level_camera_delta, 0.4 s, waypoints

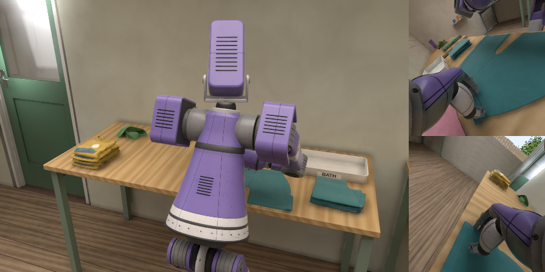R -14 851 1402, -1 100 0, -91 -1 41, 36, tips 15 21 124, 21 72 126, 4 72 125, -13 73 122. L 157 855 1610, 2 100 -2, -80 2 60, 35, tips 15 -22 125, 21 -72 125, 4 -72 125, -13 -72 122. Base. Camera 879, -1 39 92, 100 1 0

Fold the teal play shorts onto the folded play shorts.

R500511500500500500501t500500500m500500500r500500500 L499511500500500500499t500500500i500499500m500500500r500500500 B500500500
